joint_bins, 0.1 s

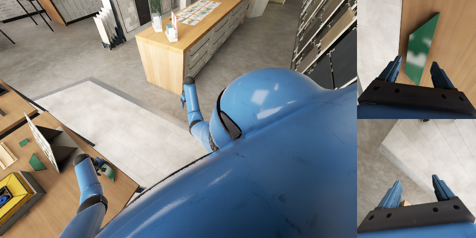R joints 34 26 79 0 -106 -18, 484 -501 210, 0 0 -100, 27 96 0, 74. L joints 4 24 51 0 -76 14, 548 247 44, 0 0 -100, -30 95 0, 72. Torso joints 845. Base. Camera 62 -46 941, 42 -36 -83, -66 -75 -1

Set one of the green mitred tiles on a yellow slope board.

128 128 128 128 128 128 200 128 129 124 128 131 128 195 128 128 128 128
